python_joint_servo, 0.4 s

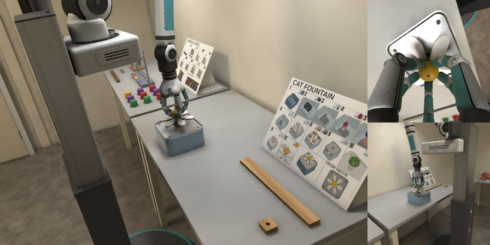R joints -18 54 137 0 -10 -72, 321 86 161, 0 0 -100, 0 100 0, 36, tips 0 -26 145, 25 -9 146, 15 21 145, -16 21 145, -26 -9 145. Torso joints 973. Base. Camera -122 -983 686, 36 82 -45, 87 -46 -14
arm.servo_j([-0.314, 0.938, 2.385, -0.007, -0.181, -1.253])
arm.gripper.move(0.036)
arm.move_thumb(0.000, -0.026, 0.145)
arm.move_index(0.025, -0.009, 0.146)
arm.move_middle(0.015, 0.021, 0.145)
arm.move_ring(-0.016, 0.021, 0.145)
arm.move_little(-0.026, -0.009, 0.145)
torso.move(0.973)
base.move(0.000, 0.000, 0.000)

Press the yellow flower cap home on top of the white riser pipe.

arm.servo_j([-0.312, 0.971, 2.366, -0.006, -0.197, -1.256])
arm.gripper.move(0.021)
arm.move_thumb(0.000, -0.020, 0.143)
arm.move_index(0.014, -0.005, 0.141)
arm.move_middle(0.009, 0.013, 0.141)
arm.move_ring(-0.010, 0.013, 0.141)
arm.move_little(-0.015, -0.005, 0.140)
